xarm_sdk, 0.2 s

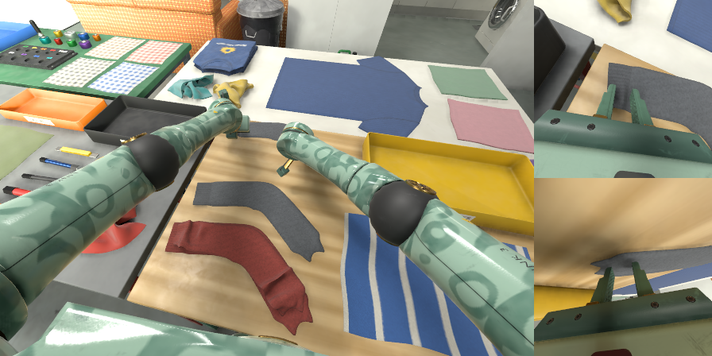R 652 -48 868, 56 -31 -77, 49 87 0, 32. L 740 232 868, 64 10 -76, 16 -99 0, 26. Base. Head 10 52. Camera 125 13 1406, 61 11 -79, 17 -99 0
right.set_servo_cartesian([652.3, -48.1, 867.6, 179.7, 39.4, 150.5])
right.set_gripper_position(244)
left.set_servo_cartesian([740.1, 232.3, 867.6, -179.9, -40.5, 8.9])
left.set_gripper_position(199)
base.move(0.0, 0.0, 0.0)
head.move(9.9, 52.0)

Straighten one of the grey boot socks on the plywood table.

right.set_servo_cartesian([654.4, -45.7, 865.1, 179.6, 39.1, 150.5])
right.set_gripper_position(201)
left.set_servo_cartesian([740.0, 229.2, 864.0, -179.9, -40.5, 8.9])
left.set_gripper_position(175)
base.move(0.2, 0.0, 0.0)
